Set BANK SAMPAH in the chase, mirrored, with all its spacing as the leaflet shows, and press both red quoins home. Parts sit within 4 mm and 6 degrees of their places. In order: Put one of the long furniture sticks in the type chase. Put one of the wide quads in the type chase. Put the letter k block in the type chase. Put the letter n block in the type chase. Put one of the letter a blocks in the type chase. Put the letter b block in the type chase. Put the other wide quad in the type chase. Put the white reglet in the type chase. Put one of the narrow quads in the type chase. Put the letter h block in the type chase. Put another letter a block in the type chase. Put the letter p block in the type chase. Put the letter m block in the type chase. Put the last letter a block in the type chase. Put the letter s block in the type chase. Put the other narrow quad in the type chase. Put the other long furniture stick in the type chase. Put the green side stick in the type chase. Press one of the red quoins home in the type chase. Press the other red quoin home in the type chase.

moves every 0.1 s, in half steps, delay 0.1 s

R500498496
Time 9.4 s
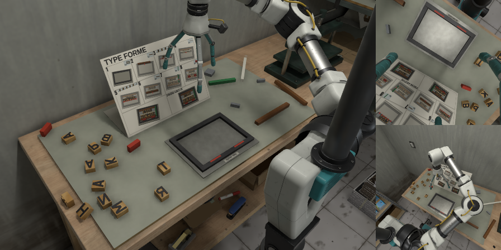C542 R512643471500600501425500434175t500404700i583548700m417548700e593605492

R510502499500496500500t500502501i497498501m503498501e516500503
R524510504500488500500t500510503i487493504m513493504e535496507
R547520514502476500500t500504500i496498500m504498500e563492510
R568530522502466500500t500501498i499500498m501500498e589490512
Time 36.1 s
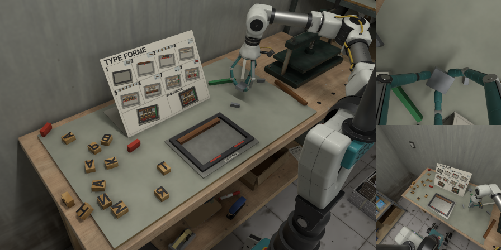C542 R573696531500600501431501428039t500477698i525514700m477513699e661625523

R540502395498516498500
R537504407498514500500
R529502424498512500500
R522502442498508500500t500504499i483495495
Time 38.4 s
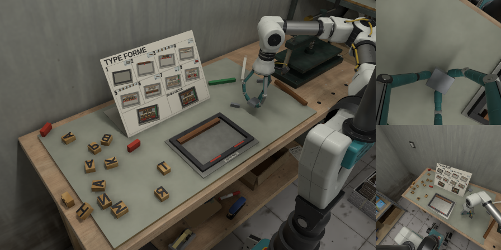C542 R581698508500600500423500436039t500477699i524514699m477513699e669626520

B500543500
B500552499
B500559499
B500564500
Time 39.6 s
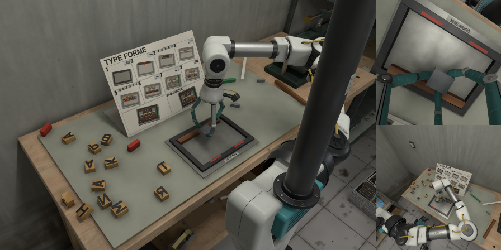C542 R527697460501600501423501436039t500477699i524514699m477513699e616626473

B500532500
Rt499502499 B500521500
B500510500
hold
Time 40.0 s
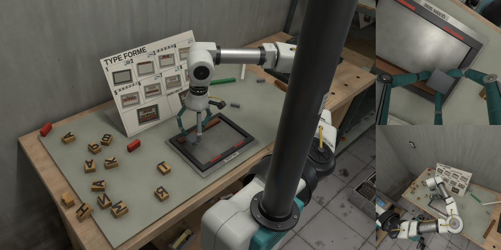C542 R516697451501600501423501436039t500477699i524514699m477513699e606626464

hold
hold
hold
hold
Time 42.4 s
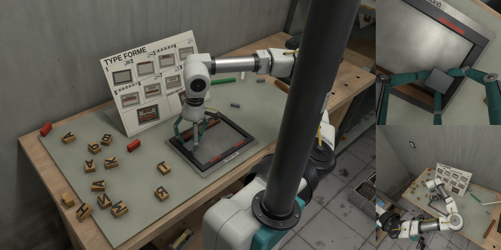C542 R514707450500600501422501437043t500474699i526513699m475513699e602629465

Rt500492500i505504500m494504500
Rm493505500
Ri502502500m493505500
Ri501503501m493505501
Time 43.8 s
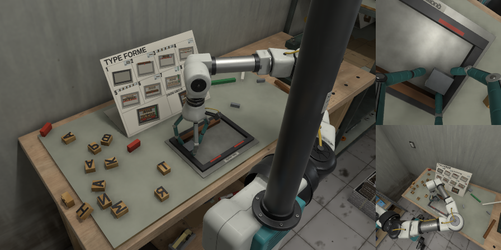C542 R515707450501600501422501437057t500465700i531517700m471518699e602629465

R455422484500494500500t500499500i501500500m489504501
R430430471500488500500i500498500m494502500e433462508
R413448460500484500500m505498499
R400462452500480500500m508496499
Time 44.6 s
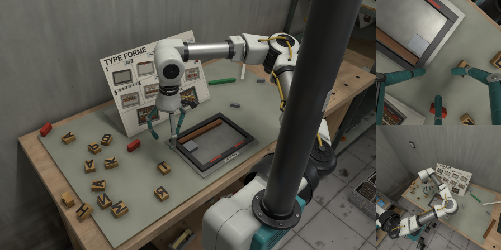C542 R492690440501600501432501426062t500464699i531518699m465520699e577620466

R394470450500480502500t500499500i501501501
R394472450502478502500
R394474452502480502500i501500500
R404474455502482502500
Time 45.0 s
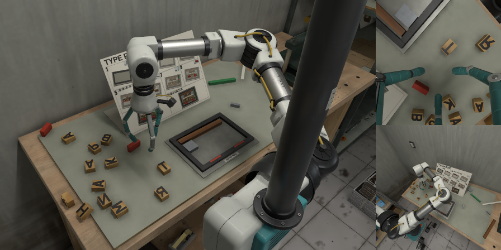C542 R474686432501600500441501419063t500463700i533519700m467519700e558616463

R419478460500484500500t500499500i501500500m499500500
R439482470500488500500
R456488478500490502500
R473492485
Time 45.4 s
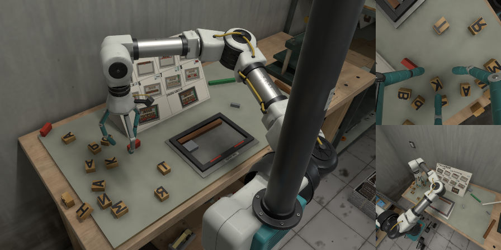C542 R460682426501600501449501414064t500462700i533519700m467519700e543614458

hold
R496496496
hold
hold
R494508497500502500500
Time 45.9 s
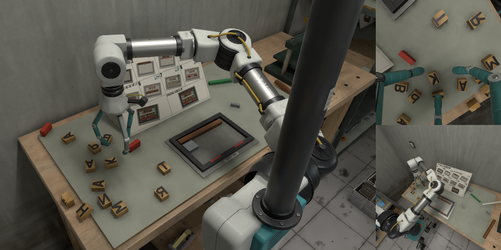C542 R456682425500600501452500412064t500462700i533519700m467519700e540614457

R486520499
R476540500502506498500
R468552503502508498500
R463560505502510500500
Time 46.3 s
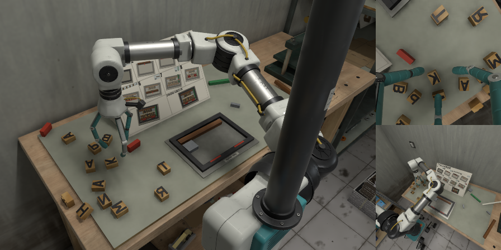C542 R454686425500600501450501413064t500462700i533519700m467519700e538615456

R463564505500510500500
R469564505
R476566502500506502500
R486560501
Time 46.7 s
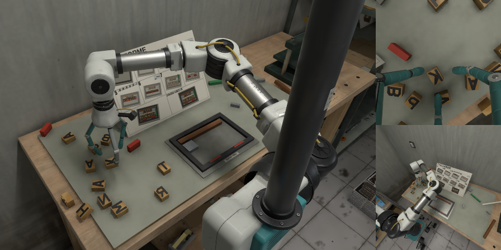C542 R448697426501600501446501416064t500462700i533519700m467519700e533621455

R494554499
R498542498
R500532496
R500518496
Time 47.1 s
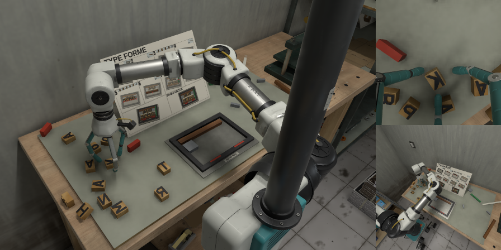C542 R447706427500600501445501417064t500462700i533519700m467519700e532626455

hold
R500500498
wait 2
Rt500505500i495498500m505498500
hold
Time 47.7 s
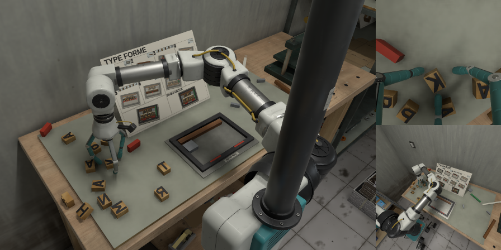C542 R447707427500600501445501417064t500462700i533519700m467519700e532627455

Rt500505500i495497500m505498500
Rt500505500i495497500m505497500
Rt500505500i495497500
Rt500505500i495497500m504497500
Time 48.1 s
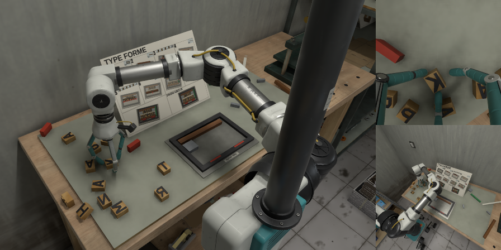C542 R447707427500600501445501417048t500470700i526515700m474515700e532627455

Rt500501500i495497500m505497500
Ri495497500m500499500
Ri495497500
Ri495497500
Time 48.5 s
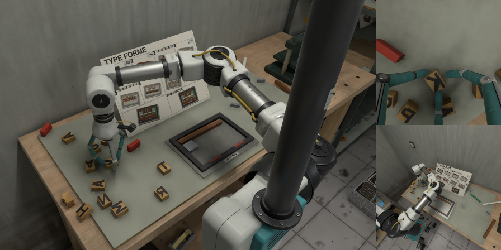C542 R447707426500600501445501417042t500470700i520511700m475515700e532627455

Ri495497500
Ri495497500
Ri495497500
Ri495497500
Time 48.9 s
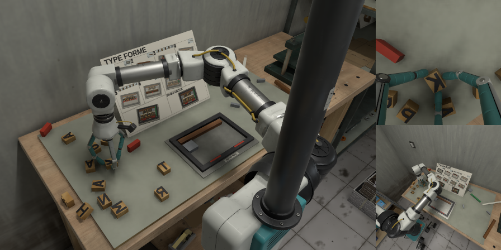C542 R447707427500600501445501417037t500471700i513508700m474515700e532627455

R500496496i495497500
R500480496t500502499i498499499m503499499
R502460496500498498500t500507498i495497497m509495497
R512436501500490498500i494496497
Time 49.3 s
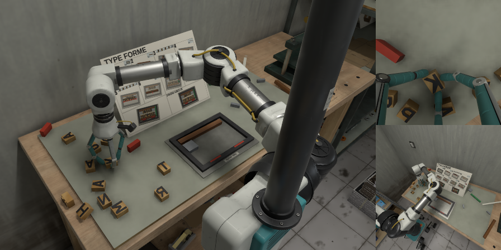C542 R447706426500600501445501417033t500471699i509505699m475515700e532627455

R524428506500482500500t500507499i492495497m509493498
R543442514500470500500t500508499m508492498
R556466521500462500500i497498499m508491498
R566488524500456498500t500508498i499500500m508490497
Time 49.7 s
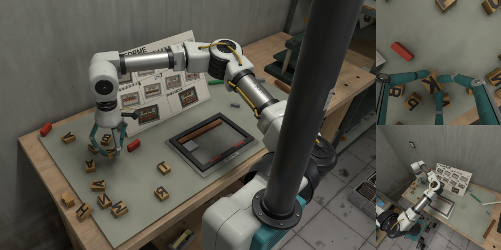C542 R451696428500600501455501411026t500473699i504502697m477515699e535622456

R568496526500454498500t500508498m508490497
R568498524500454500500i498499499
R568500524500454500500
R568500524500454498500i497499499
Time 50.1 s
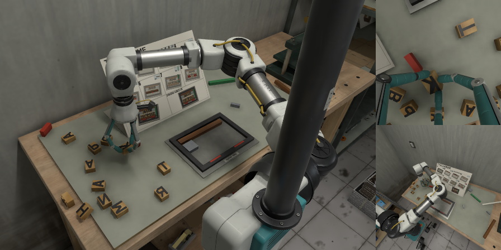C542 R462695432500600501479501402024t500475699i504502697m478513699e546622461

R568500524500454498500
R568498524500454498500m508492497
R568498524500454498500e575502515
R568498524500454500500
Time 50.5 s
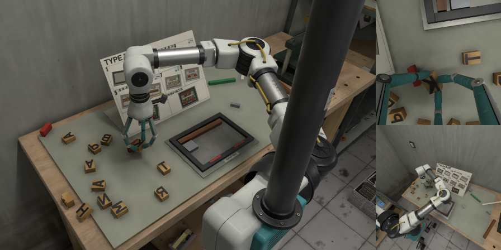C542 R474696437500600501506501400023t500475699i503502697m478512699e558623465

R568498524500454500500t500507498i497498499m509491497
R568500522500454500500
R568500524500454498500m510491497
R568498524500454498500t500508498
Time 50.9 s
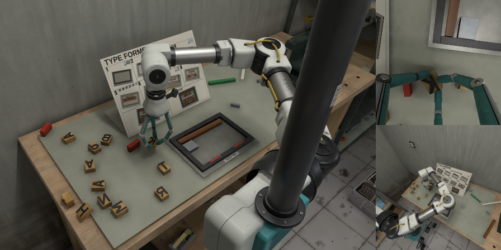C542 R486696441499600501532501405023t500476698i503502697m478512699e570624467

R568498524500454498500i496498498m510490496
R568498524500454500500
R568498524500454500500m511490496
R570498525500454500500i497498499
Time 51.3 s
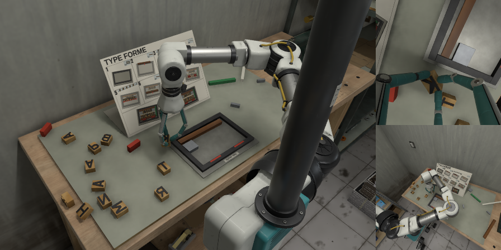C542 R497696446499600500556501417023t500476698i503502697m478512699e582626467

R570498525500454500500
R570500525500454500500
R570500525500454498500
R570498525502454498500
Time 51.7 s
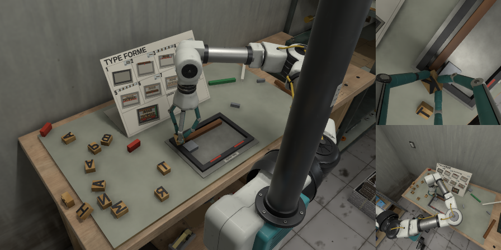C542 R509696450499600500576501435023t500476698i503502697m478512699e596628466

R566498524502456500500
R560498522500460500500
R552502519500466500500
R537508514500474498500t500509497i498499499m511489495
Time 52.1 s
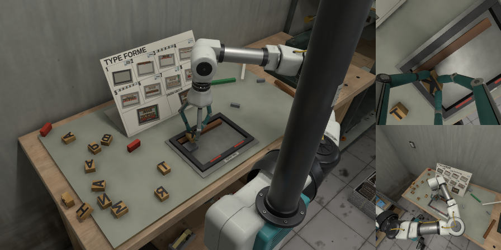C542 R521696454499600500590501456023t500476698i503502697m478512699e608629463

R524514506500482498500
R512512501
hold
hold
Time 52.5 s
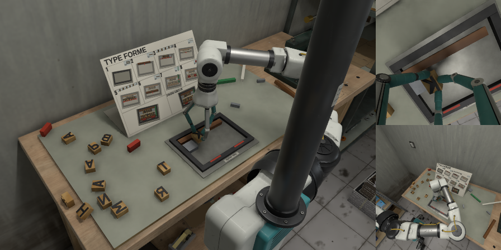C542 R525698456499600500594500465023t500476698i503502697m478512698e613631461

hold
hold
hold
R498498496
hold
R498498496500500502500i499500500m511488496
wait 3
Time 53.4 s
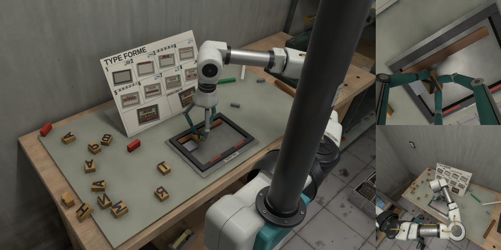C542 R525699456499600500594501465023t500476698i504503697m478512699e613631461

R502500500
R506502503502498500500
R507510507
R509516507502496500500
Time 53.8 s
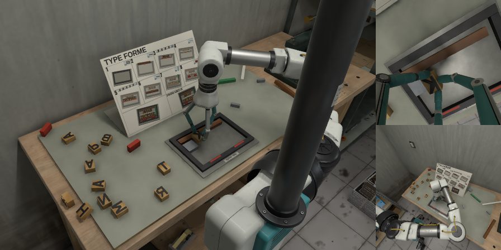C542 R525699457499600500594501466023t500476698i504503697m478512699e614631461

R506522505
R504524500
R498522496
R495516491
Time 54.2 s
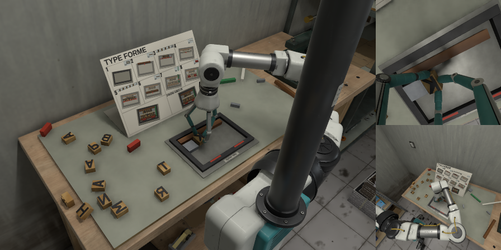C542 R526703458499600501594501467023t500476698i504503697m478512699e615632461

R493508491
R493502491
hold
hold
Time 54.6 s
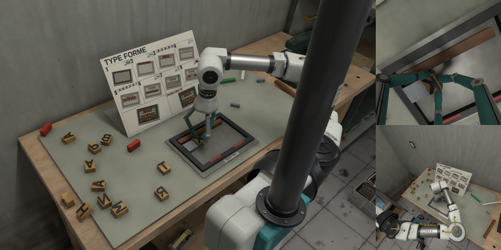C542 R525705457499600500594501467023t500476698i504503698m478512698e614633461

R498498496
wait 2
Rt500504499i499499500m506494498
Rt500499500i500500501m500500501
Ri501501500m499500500
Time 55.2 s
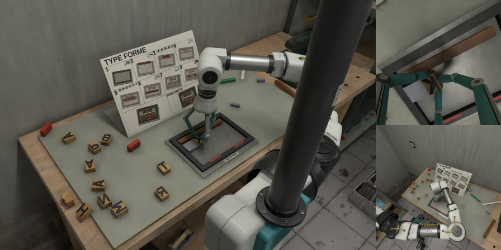C542 R525705457499600500594501467024t500475698i504503698m478513699e614633461

Rt500499500i502501500m498501500
Rt500498500i502501499m498501499
Rt500497500i503502500m498501500
Rt500489501i512507501m493504500
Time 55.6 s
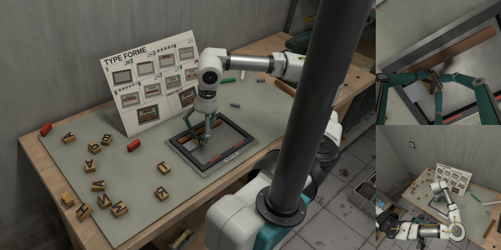C542 R525705457499600501594501467029t500473698i506504698m476515699e614633461

Rt500487501i519511501m492504500
Rt500491501i520511501m494503501
Rt500495501m499500501
Rt500495501
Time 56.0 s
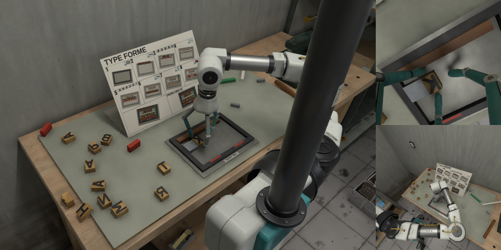C542 R525705456499600501594501467057t500463699i527516699m468519699e614633461

Rt500494501
Rt500493501
Rt500493501
Rt500492501
Rt500492501
R496496500t500491501
R496480500498500498500
R494462497t500490501
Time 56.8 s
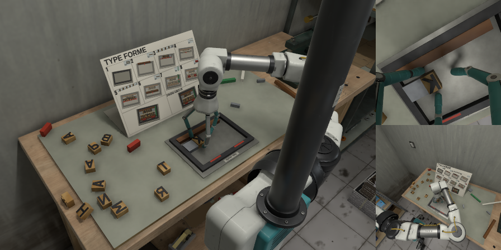C542 R526705456499600500594501467059t500462699i530517699m469518700e614633461

R479446484498502498500
R465442467500506498500t500502500m501500500
R441456446500512500500t500511500
R424474433500516500500t500501499i499499500m502499500e420480523
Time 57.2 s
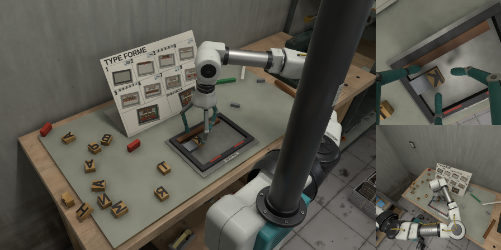C542 R523698455500600500594500466065t500454700i530517699m469518700e610631462

R415490424500518500500t500503499i494496499m507496499
R413494422500518500500t500504500i500500501m500499500
R415492422500518500500t500505500i502501500
R415494422500518500500t500505500
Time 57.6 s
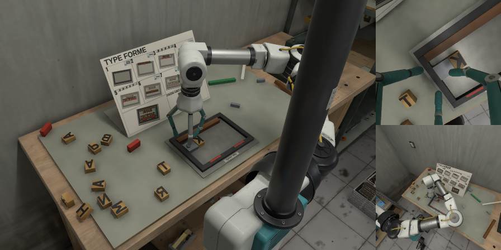C542 R510695444500600500590500457054t500461699i527515699m474515699e595628466

R415496422500518500500i501501500m499501500
R415496424500520500500i499500500
R415496424500520502500t500503499i495498499m505498499
R415496422500518502500t500501500i499500500m501500500
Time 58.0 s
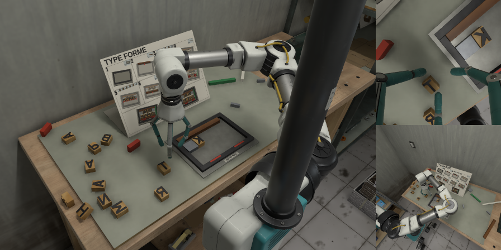C542 R495694431500600500585500448055t500466700i529517699m471517700e576626467

R415496422500518502500
R417496420500518500500i501500501
R417496422500518500500
R417496422500518500500
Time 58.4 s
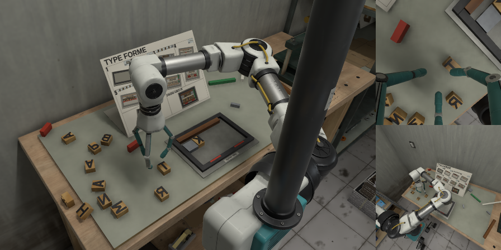C542 R481694419500600500579500439053t500467699i528517699m472517700e557624465

R415496424500518502500
R417494422500518502500i499499500m500499500e408490457
R417494422500518502500t500501500i500499500m501499500
R419494422500518502500i500500499
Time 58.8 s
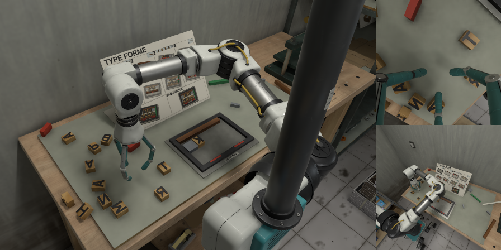C542 R467694406500600500572500431052t500467699i527516700m472516700e539623458

R424500429500516502500t500501500i500501500
R433498441500514502500
R448498453500512502500
R463496464
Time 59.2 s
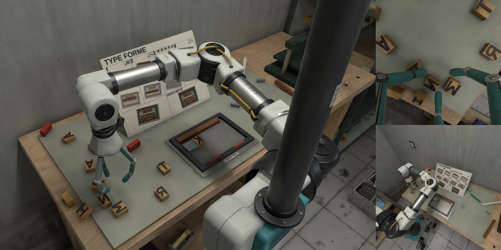C542 R454693395500600500565500424051t500468699i527516699m473516700e524622450

R478498478500506500500
hold
hold
hold
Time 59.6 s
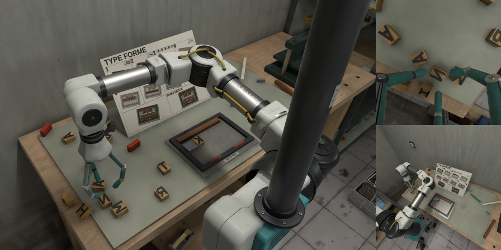C542 R449693391500600500562500422051t500468699i527516700m473516700e519622446

hold
hold
R500500498502492502500
R502502498502484502500i501500500m499501500
R502506498502474502500
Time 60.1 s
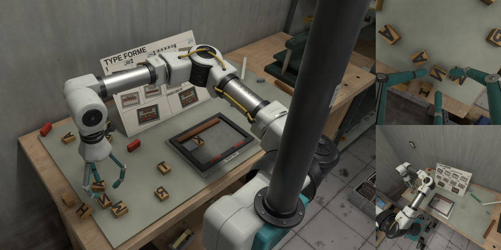C542 R449693391499600500564500423051t500468699i528516700m473516700e519622446

R502508498500468502500t500499500
R502510498500464500500
R504510498500462500500t500498500i501501500m499500500
R504512498500460500500t500499500
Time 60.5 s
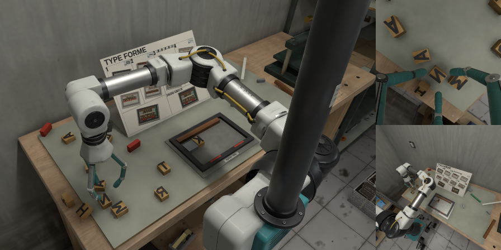C542 R449695391499600500576501436053t500467699i528516700m472516700e520623446

R504514498500460500500t500499500i501501500m499501500
R504518498500460500500i501500500
R504524498500464500500
R502532498500472500500
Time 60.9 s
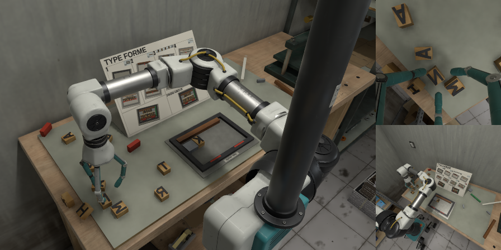C542 R450698391499600499589501455055t500466699i529517700m471517700e520625447

R502540498500482500500
R500540498
R500536498
R500528498
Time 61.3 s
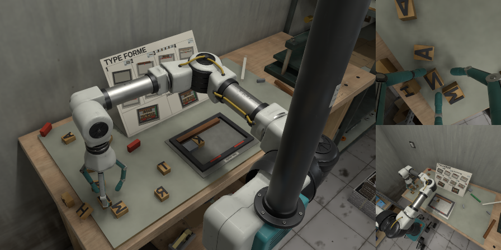C542 R451704391499600499593501464055t500466699i530517700m471517700e520629448

R500522496
hold
hold
hold
